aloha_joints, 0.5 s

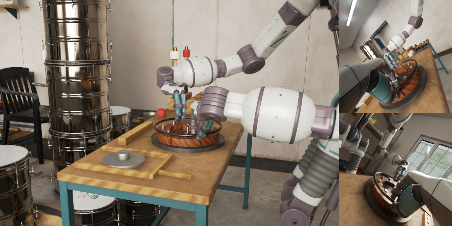R joints 51 29 -56 77 112 -83 -96, 540 -8 69, -25 40 -88, -49 74 47, 4, tips 22 44 153, 34 68 155, 8 68 154. L joints -13 18 12 120 80 -63 -70, 398 205 69, 27 -38 -88, -48 74 -47, 4, tips 21 -43 153, 33 -67 154, 8 -67 155. Torso joints 540. Camera 103 1283 390, 34 -91 -22, -94 -35 1
[-0.228, 0.320, 0.206, 2.091, 1.395, -1.103, -1.226, 0.03, 0.021, -0.043, 0.153, 0.033, -0.067, 0.154, 0.008, -0.067, 0.155, 0.893, 0.500, -0.983, 1.350, 1.955, -1.441, -1.667, 0.03, 0.022, 0.044, 0.153, 0.034, 0.068, 0.155, 0.008, 0.068, 0.154, 0.540]

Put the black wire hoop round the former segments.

[-0.230, 0.314, 0.199, 2.075, 1.396, -1.090, -1.258, 0.00, 0.022, -0.059, 0.148, 0.032, -0.059, 0.151, 0.008, -0.057, 0.151, 0.881, 0.495, -0.980, 1.339, 1.949, -1.435, -1.695, 0.00, 0.023, 0.060, 0.148, 0.032, 0.060, 0.152, 0.008, 0.058, 0.150, 0.540]
